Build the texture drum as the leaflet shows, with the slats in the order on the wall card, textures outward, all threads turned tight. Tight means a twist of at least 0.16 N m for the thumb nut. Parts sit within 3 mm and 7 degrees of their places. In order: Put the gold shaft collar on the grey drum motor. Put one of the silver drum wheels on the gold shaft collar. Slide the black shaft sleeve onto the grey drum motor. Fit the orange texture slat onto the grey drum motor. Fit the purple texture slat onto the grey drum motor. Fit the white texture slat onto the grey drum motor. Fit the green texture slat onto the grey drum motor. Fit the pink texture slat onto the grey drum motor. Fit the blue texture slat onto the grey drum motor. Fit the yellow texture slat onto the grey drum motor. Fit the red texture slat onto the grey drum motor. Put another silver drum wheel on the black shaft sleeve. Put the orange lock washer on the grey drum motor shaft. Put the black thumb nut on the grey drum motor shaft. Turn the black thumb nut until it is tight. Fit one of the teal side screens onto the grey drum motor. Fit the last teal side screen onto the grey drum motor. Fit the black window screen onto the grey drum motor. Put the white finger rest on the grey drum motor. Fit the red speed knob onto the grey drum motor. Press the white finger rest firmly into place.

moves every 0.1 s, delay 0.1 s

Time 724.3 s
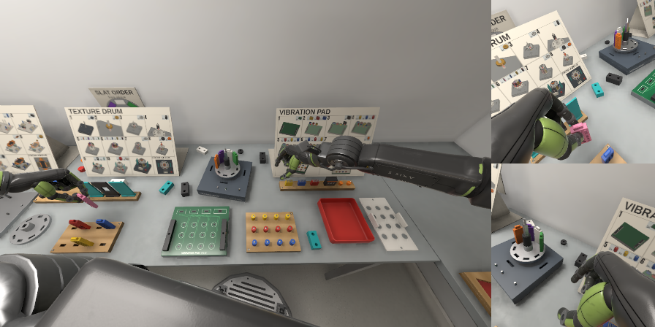C549 R529611340459591492481500598028t515517624i515577625m506543574r490540566l479539559e613551273 L374611314535593487466500406000t515464624i517445625m507455563r490457556l478458550e370560228

L543498517500512499500e496498521
L542498516500510500500e496498523
L542499515500509500500
L542498515501508500500
L543498515501507500500
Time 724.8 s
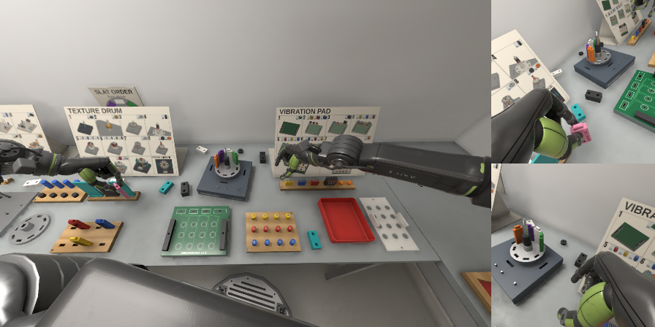C549 R529610340459591492481500598028t515517624i515577625m506543574r490540566l479539559e613551273 L396610323532593479446500416000t515464624i517445625m507455563r490457556l478458550e368557240

L542499515500506500500
L542499515500505499500
L542500515501505499500
L541500515501506500500
L542500515501506500500
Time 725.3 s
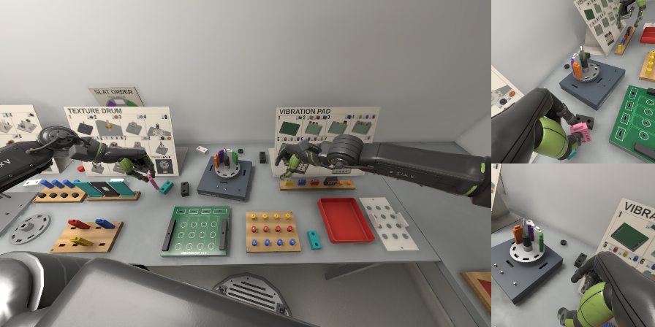C549 R529610340459591492481500598028t515517624i515577625m506543574r490540566l479539559e613550273 L419610332530592476436501423000t515464624i517445625m507455563r490457556l478458550e368554255

L541500515501505500500
L542500516501506500500
L542500516501506500500e513492540
L542500515500505500500
L540499515500505499500
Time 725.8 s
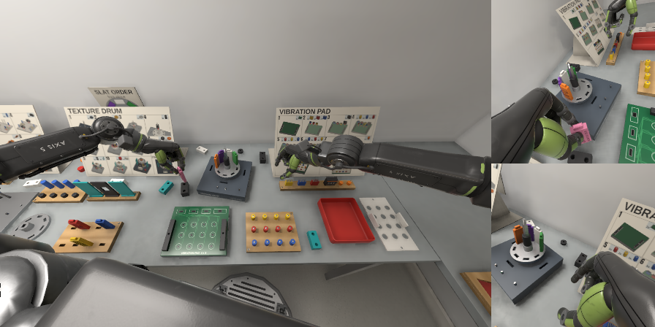C549 R529611340459591492481500598028t515517624i515577625m506543574r490540566l479539559e613551273 L442612342527593473428501431000t515464624i517445625m507455563r490457556l478458550e373552276

L538500514501505499500t505471487
L531499512501504500500
L525500511501503500500
L521501513
L518502516500501500500
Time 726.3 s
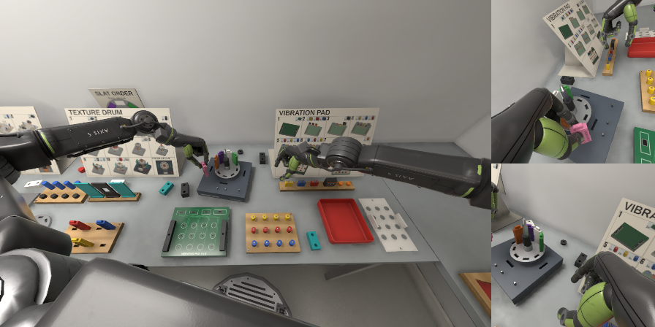C549 R528612339459591492481500598028t515517624i515577625m506543574r490540566l479539559e612551273 L460613349525593471422501437000t515464624i517445625m507455563r490457556l478458550e382552292

L515503517
L511504516
L507506511
L504508505
L501509501
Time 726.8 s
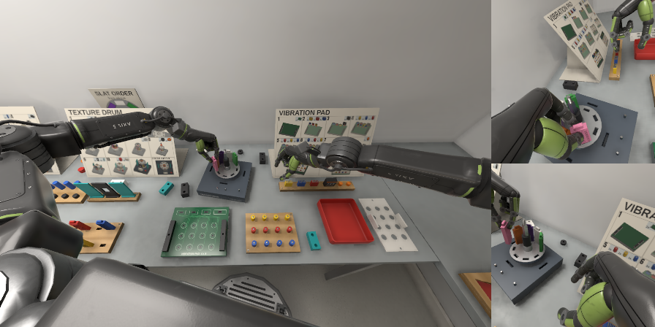C549 R528612339459591492481500598028t515517624i515577625m506543574r490540566l479539559e612551273 L467616358524592471421501438000t515464624i517445625m507455563r490457556l478458550e389554301

L501508500e504494506
L501504499
hold
hold
L500499499
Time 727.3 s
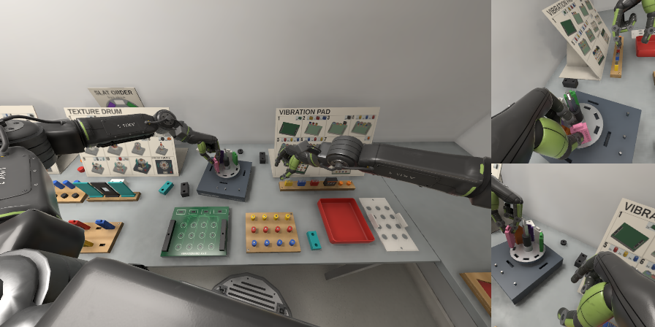C549 R528611339459591492481500598028t515517624i515577625m506543574r490540566l479539559e612551273 L467619359525593471422501438000t515464624i517445625m507455563r490457556l478458550e391552303

hold
L502500498501499500500
L503502498502498500500
L503503498501498500500
L502503498500498500500
L501503499
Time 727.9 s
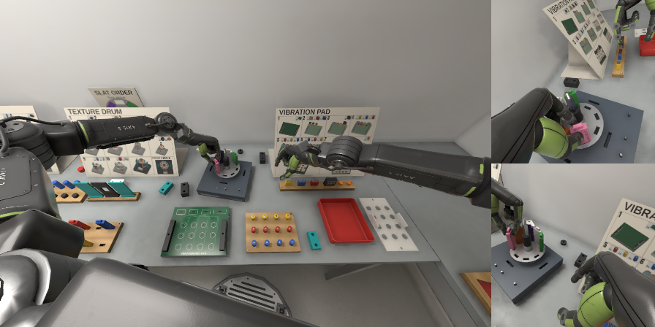C549 R528611339459591492481500598028t515517624i515577625m506543574r490540566l479539559e612551273 L468621359525593473423502436000t515464624i517445625m507455563r490457556l478458550e391552303

L500503499
L501502499
L501502499
L501502499t506471487
L501502499
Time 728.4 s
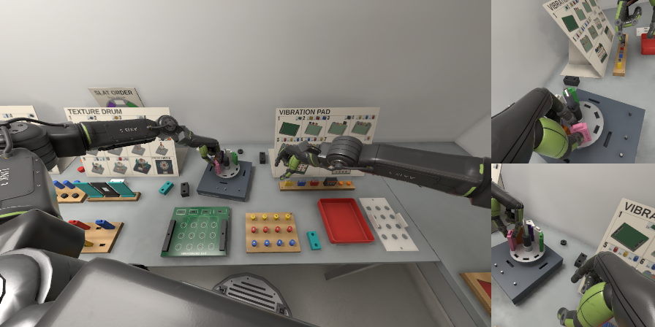C549 R528611339459591492481500598028t515517624i515577625m506543574r490540566l479539559e612551273 L468623359526593473424502435000t515464624i517445625m507455563r490457556l478458550e391553303

L501501498
hold
hold
hold
Lt502485495i502515494
Lt499500500i500501500
